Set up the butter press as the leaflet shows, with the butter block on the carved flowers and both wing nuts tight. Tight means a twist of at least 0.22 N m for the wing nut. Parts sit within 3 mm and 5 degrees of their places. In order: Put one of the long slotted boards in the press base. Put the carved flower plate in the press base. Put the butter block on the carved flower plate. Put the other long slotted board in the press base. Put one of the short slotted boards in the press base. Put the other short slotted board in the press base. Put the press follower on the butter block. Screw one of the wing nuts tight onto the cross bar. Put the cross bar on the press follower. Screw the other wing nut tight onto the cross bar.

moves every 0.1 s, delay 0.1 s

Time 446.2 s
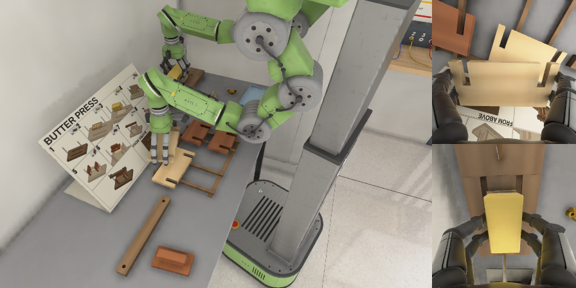C546 R455681532501600501593499464049t518468646i518533646m482534646r482468646e527616506 L455681424499600500492499400126t518587638i518412638m482412638r482587637e529635405

hold
hold
hold
hold
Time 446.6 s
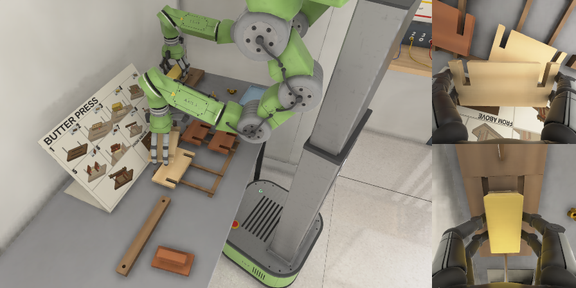C546 R455681532501600501593500464049t518468646i518533646m482534646r482468646e527616506 L455681424499600500492499400126t518587638i518412638m482412638r482587637e529635405

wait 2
R502499500
R502500500
R502502500
R501503500500499500500
R501502500
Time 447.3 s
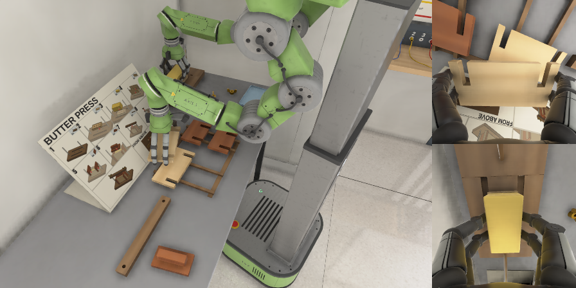C546 R455682532501600501593500464049t518468646i518533646m482534646r482468646e527616506 L455681424499600500492499400126t518587638i518412638m482412638r482587637e529635405

R501502500
hold
hold
R501500500
Rt500506499i500489498m500492499r500510499
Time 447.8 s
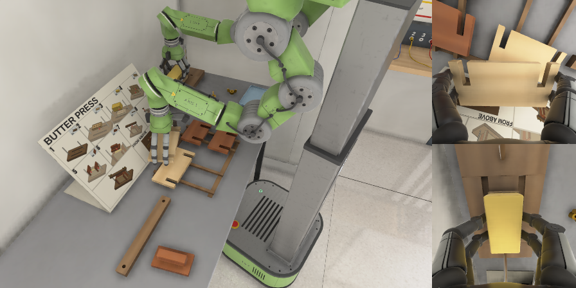C546 R455682532501600501594500465049t518468646i518533646m482534646r482468646e527616506 L455681424499600500492500400126t518587638i518412638m482412638r482587637e528635405

R501499500t500502500i500496500m500497500r500503500
Rt500499500i500501500m500501500r500499500 Li500526510m500525510r500477510
Rt500499500i500501500m500501500r500499500
Rt500498500i500502500m500502500r500498500
Rt500498500i500502500m500502500r500498500
Rt500494500i500505500m500505500r500494500
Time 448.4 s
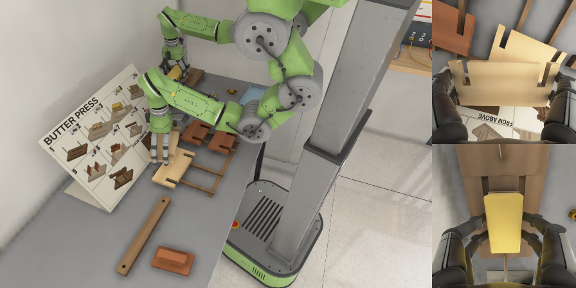C546 R455682532501600501594500465054t518466647i518536647m482536647r482466647e527616506 L455681424499600500492499400126t518587638i518412638m482412638r482587638e528635405

Rt500492500i500507500m500507500r500491500
Rt500493500
hold
hold
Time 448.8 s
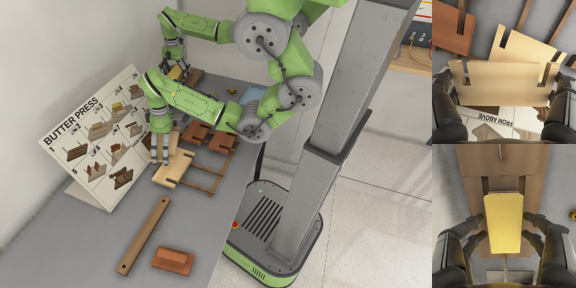C546 R455682532501600501594500465068t518458647i518542647m482542647r482458647e527616506 L455681424499600500492499400126t518587638i518412638m482412638r482587638e528635405

hold
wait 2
Re499493500
hold
hold
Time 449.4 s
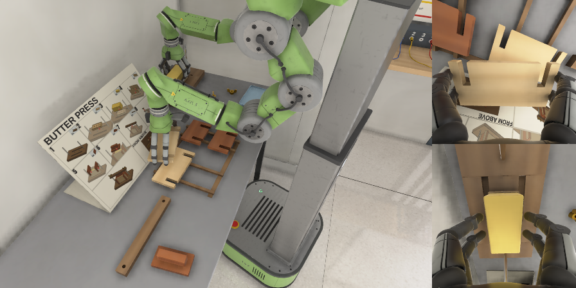C546 R454682532501600502594500465069t518457647i518543647m482543647r482457646e527614506 L455680424499600500492499400126t518587638i518412638m482412638r482587638e529634405

R502497500 L504499501501499500500
R502491500 L506497502502499499500
R504486499e500497500 L510495504503498498500e502502499
R507482498e505499499 L515493505504496497500
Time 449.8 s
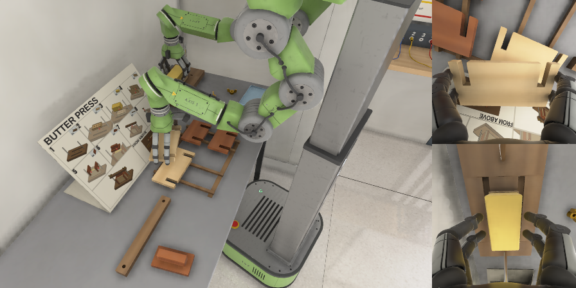C546 R455679532501600502594500465070t518457647i518543647m482543647r482457646e527614506 L457680425501600502494502400126t518587638i518412638m482412638r482587638e530635405

R512479496 L519492509505494495500e506498498
R516480495e506501498 L520492511506494494500e506497499
R512488496 L513495508505496496500e503502499
Le500504500
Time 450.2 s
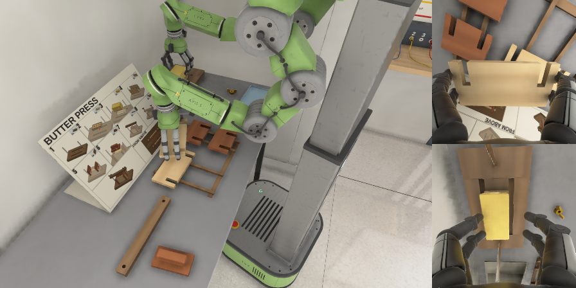C546 R460671530500600502594500465070t518457647i518543647m482543647r482457646e532615504 L464677429506599510502510400126t518587638i518412638m482412638r482587638e533634404

R504499499t500503500i500497500m500497500r500503500 L502499502
R513497496t500508500i500492500m500492500r500508500 L508497508503497497500e500500500
R525494491499498500500t500512500i500488500m500488500r500512500e510505497 L515496515507493494500e503498499
R531492487499496501500t500512500i500488500m500488500r500512500 L518496520508490492500
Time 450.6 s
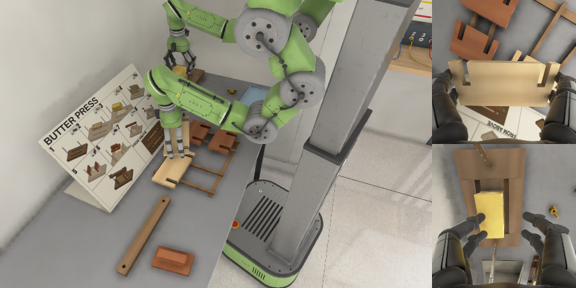C546 R464670529501600501594499466056t518465647i518536647m482536647r482464647e536617502 L467677433510598515508514401126t518587638i518412638m482412638r482587638e533634404

R530491485498493502500t500501500i500498500m500498500r500502500 L517497522508489491500e500499500
R524492485497489503500t500505499i500492499m500493499r500507499 L513498524508489491500
R517490486496486503500t500503500i500497500m500498500r500502500 L509499526508490491500
R512490486495484503500t500505500i500495500m500495500r500505500 L507499526508490490500
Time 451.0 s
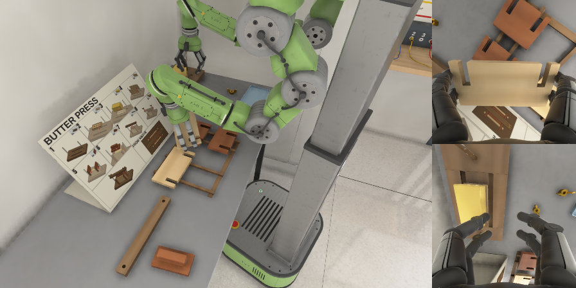C546 R475666522496600498598503480040t518472646i518528646m482529646r482471646e547621498 L474676443520594528525523406126t518587638i518412638m482412638r482587638e533634404

R510489486495482503500t500502500i500497500m500497500r500503500 L507498525508490490500
R511488485496482504500t500506499i500491498m500491498r500509498 L509497525507490490500
R513487484496482505500t500501500i500498500m500499500r500501500 L509496525507490490500
R513486484496482505500i500502500 L509494525507490489500
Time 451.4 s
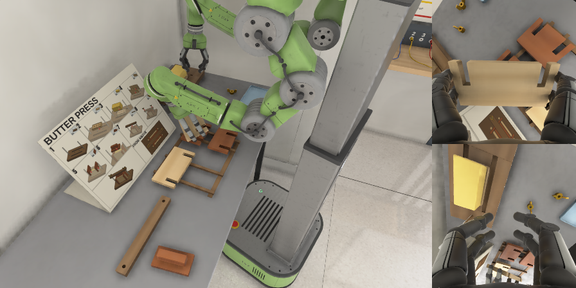C546 R479662516491599490599509506030t518476646i518522646m482523645r482477645e554621496 L477675454529587540543526413126t518587638i518412638m482412638r482587638e531633404

R512486485496483505500i500504501 L508493524507490489500
R510487486496483506500 L508493524506490489500t500480508r500478509
R510487486496483506500 L508493523506491488500
R510486486497483506500 L508493522506492488500
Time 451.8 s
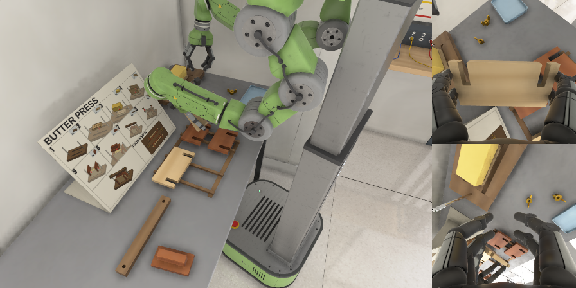C546 R483656509486597482594519530035t518475647i518526647m482526646r482474646e559620495 L481672465536577552559524423126t518587638i518412638m482412638r482587638e529632405

R510485485497483507500 L507492520506492488500
R511485485497483508500 L507490520505492487500
R512485486497483508500 L506489520505492487500
R512485486497483508500 L505489519505492487500
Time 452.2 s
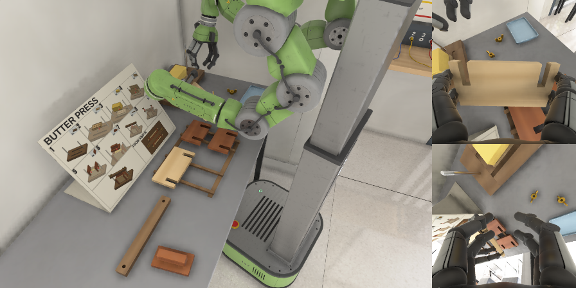C546 R487650503480595475581530551035t518475647i518526647m482526646r482474646e565619493 L484668475543566562571517432126t518587638i518412638m482412638r482587638e527632405

R512486486498483508500 L505488518505493487500
R511486487498484508500 L504489517505494487500
R511485488498485508500 L504490515504494488500
R509487489499487507500 L504492512503495490500
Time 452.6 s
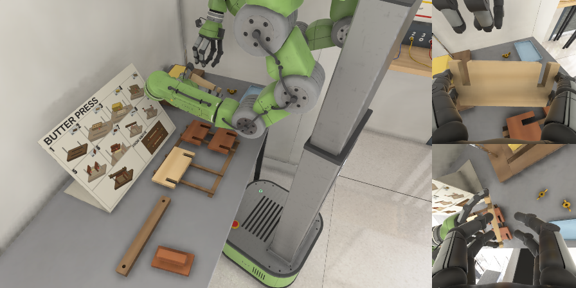C546 R491643498476591467562541567035t518475647i518526647m482526646r482474646e570618491 L486664482549553570580506440126t518587638i518412638m482412638r482587638e525631406

R508489490499489506500 L503492510503496493500
R506492493499492504500 L502495507502498495500
R504495496499495502500 L502496504501499497500
L501498502501499499500
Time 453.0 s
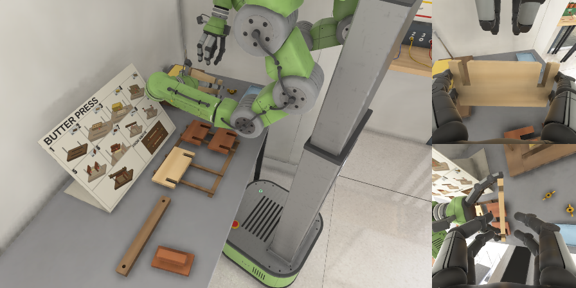C546 R494640495474589463550545574035t518475647i518526647m482526646r482474646e573617490 L487661486550547573582500443126t518587638i518412638m482412638r482587638e524631407

hold
hold
L501499499500500500500
Rt500503500i500497500m500498500r500502500
R501501499t500504500i500495500m500496500r500504500
